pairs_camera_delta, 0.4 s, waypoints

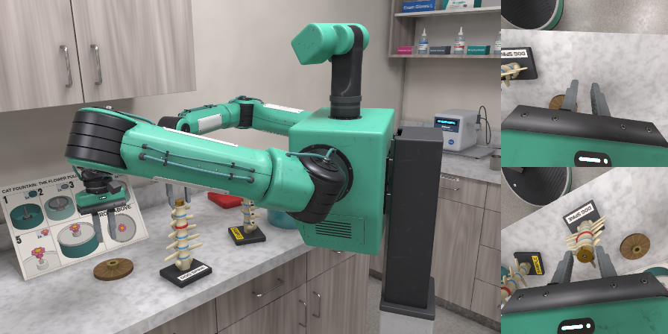R -206 96 1241, 3 96 28, -89 16 -43, 39. L -370 176 1095, 7 97 21, -84 17 -52, 22. Base. Camera 679, -3 -96 -28

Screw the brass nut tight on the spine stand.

R: position x=+0 y=+0 z=+0 rotation rx=-0.7 ry=-27.8 rz=-8.3 | L: position x=+0 y=+0 z=+0 | base forward=+0 left=+0 turn_left=+0.0
